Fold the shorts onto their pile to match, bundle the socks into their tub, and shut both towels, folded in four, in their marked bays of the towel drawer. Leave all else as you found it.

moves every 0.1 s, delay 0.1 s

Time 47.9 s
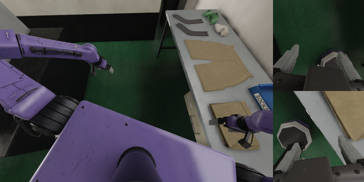C566 R621642260500600500594500467094e608513221 L445641357510597524594499465094e391539297 E520566

B534500499
B539500499
B543500500
B548500500
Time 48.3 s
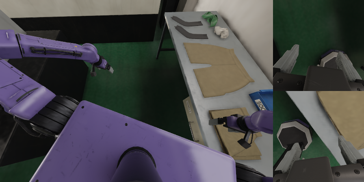C566 R621642260500600500594500467094e608513222 L445641357510597524594499465094e391539297 E520566

B553500500
B557500499
B561500499
B564500499
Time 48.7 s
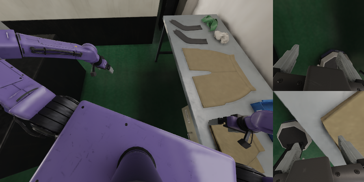C566 R621642260500600500594500467094e608513221 L445641357510597524594499465094e391539297 E520566

B567500499
B570500499
B572500499
B574500499
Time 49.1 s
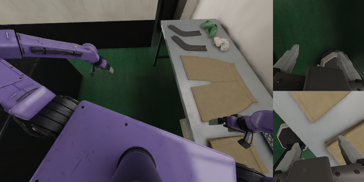C566 R621642260500600500594500467094e608513221 L445641357510597524594499465094e391539297 E520566

B575500499
B576500500
B577500500
B577500499
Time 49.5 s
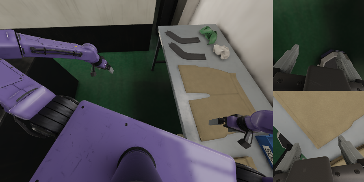C566 R621642260500600500594500467094e608513221 L445641357510597524594499465094e391539297 E520566

B576500499
B575500499
L500500499 B574500499
B573500499
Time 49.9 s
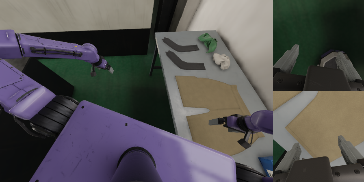C566 R621642259500600500594500467094e608513221 L445641357510597524594499465094e391539296 E520566

B570500499
B567500499
B564500499
B561500500
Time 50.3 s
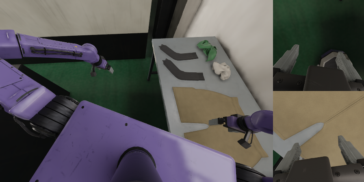C566 R621643259500600500594500467094e608513221 L445641357510597523594499465094e391539296 E520566

B558500500
B554500500
B549500499
B544500499
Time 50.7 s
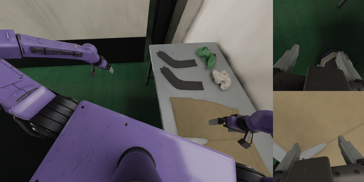C566 R621643259500600499594500467094e608513221 L445641357510597523594499465094e391539296 E520566

B539500499
B533500500
B528500500
B523500500
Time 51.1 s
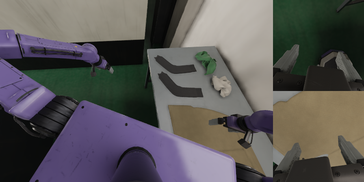C566 R621643259500600499594500467094e608513221 L445641357510597523594499465094e391539296 E520566

B518500500
B511500500
B505500500
B501500497
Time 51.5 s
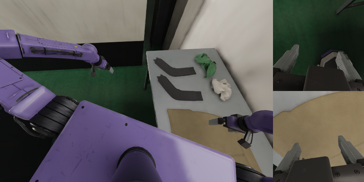C566 R621643259500600499594500467094e607513220 L445641357510597523594499465094e391539296 E520566

B500500491
B500500481
B500500471
R501501500 L502500501500501500500 B500500462
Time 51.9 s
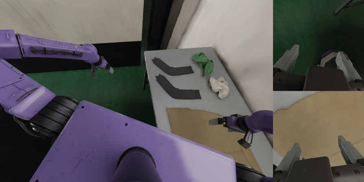C566 R621642259500600500594500467094e608513221 L445641357510597524594499465094e392539297 E520566

R501500499 B500500454
B500500447
B500500440
R500500499 L501500500 B500500434
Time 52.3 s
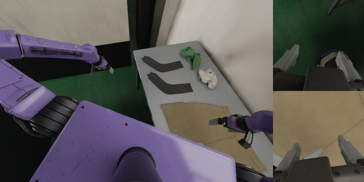C566 R621642259500600500594500467094e608513221 L445641357510597524593499464094e391539297 E520566

B500500428
B500500423
B500500420
R500500499 B500500417
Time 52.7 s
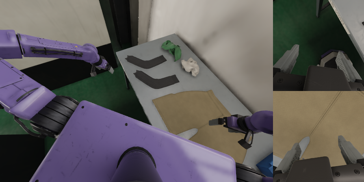C566 R621642259500600500594500467094e608513221 L446641357510597523593499464094e391539297 E520566

R500500499 B500500416
B500500415
B500500416
B500500417
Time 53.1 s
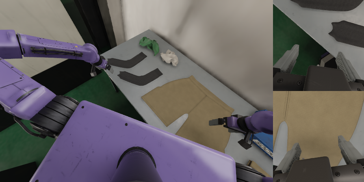C566 R621642259500600500594500467094e608513221 L446641357510597523593499464094e391539297 E520566

B500500419
B500500423
B500500428
B500500434
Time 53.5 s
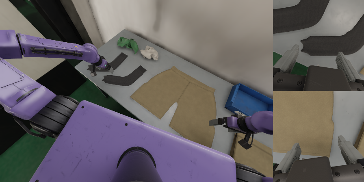C566 R621643259500600500594500467094e608513221 L445641357510597523593499464094e391539297 E520566

B500500440
B500500447
B500500455
L499500500 B500500463
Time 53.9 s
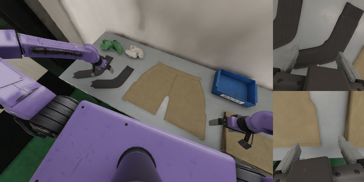C566 R621643259500600500594500467094e608513221 L445641357510597524593499464094e391539297 E520566

R500499501 B500500472
B500500481
L499500500 B500500490
R499500501 L498500500
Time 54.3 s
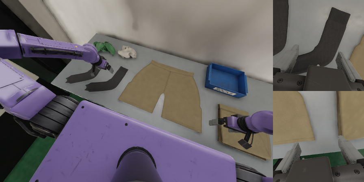C566 R621642259500600500594500467094e608513221 L445641357510597524593499464094e391539297 E520566

hold
hold
hold
hold
E497500
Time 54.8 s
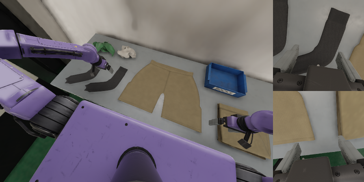C566 R621642259500600500594500467094e608513221 L445641357510597524593499464094e391539296 E520566

E478494
E448485
E418475
E402471
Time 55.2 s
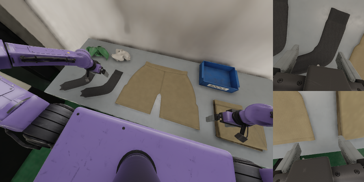C563 R615643278500600500599500483094e609514238 L426642345506597525598499480094e383540276 E511563

E408473
E435481
hold
hold
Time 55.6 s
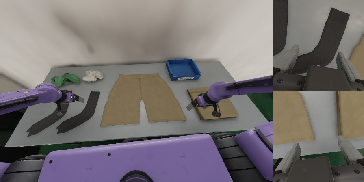C557 R596645310500600500599500515094e602515270 L395643314498597526599499512094e376541235 E492558

hold
hold
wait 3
R500504500e500504500 L500504500e500504500
R500511500e500512500 L500511500e500512500
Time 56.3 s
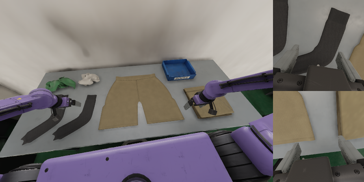C557 R595645311500600500599500517094e602515271 L393643312498597526599499514094e376541233 E491557

R500521500e500520501 L500521500e500520501
R500528500e500526503 L500528500e499526501
R500531500e500528504 L500531500e499529502
R500528500e500527502 L500528500e500528501
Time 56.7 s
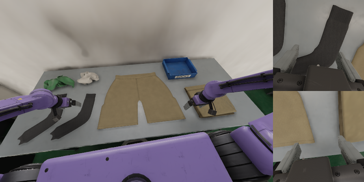C557 R595646311500600500599500517094e602516272 L393644312498597526599499514094e375542233 E491557

R500521500e500524495 L500521500e501524498
hold
hold
L500501500
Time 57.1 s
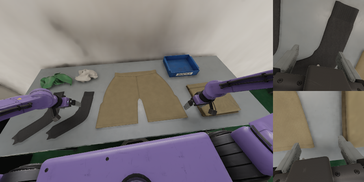C557 R595644311500600500599500517094e602515271 L393643312498597526599499514094e376541232 E491557

R500501500
hold
hold
hold
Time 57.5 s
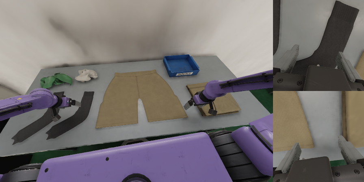C557 R595645311500600500599500517094e602515271 L393643312498597526599499514094e376541233 E491557

R500500500
R500499503500500499500
R500498508500499497500
R499497514499498495500 L500500500
R497496520499497494500e487500518
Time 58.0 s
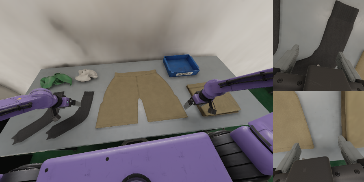C557 R595644313503600499598497518094e600515273 L393643312498597526599499514094e375541233 E491557

R493496527499496492500e484501522
R487496533499495491500e480503527
R478498538499495490500e474505533
R466500541499494490500e469508537
